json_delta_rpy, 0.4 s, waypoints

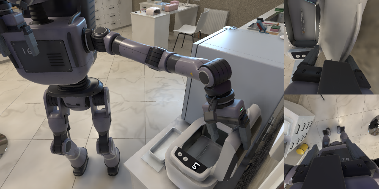R 279 14 463, 0 0 -100, 0 -100 0, 94. L 523 689 281, 29 32 -90, 64 64 43, 80. Camera 838 449 690, -80 -2 -60, -1 100 -3

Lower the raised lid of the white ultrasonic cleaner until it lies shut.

{"right": {"position": {"x": -0.1, "y": 0.0, "z": -0.1}}, "left": {"position": {"x": -21.9, "y": -21.5, "z": -1.4}, "rotation": {"roll": -0.5, "pitch": 0.3, "yaw": 0.0}}}
